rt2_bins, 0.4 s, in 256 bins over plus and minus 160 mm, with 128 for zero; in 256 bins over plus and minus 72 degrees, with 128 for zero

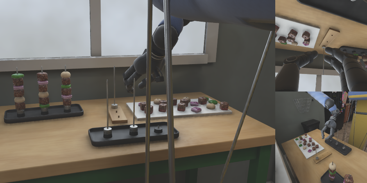R 744 -76 147, 67 6 -74, -9 100 0, 20, tips 0 -22 176, 15 21 178, -15 21 178. Camera -246 346 414, 89 -38 -26, -39 -92 2

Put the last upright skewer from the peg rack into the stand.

0 140 128 122 130 112 132 222 128 128 128 128 127 128 128 127 128
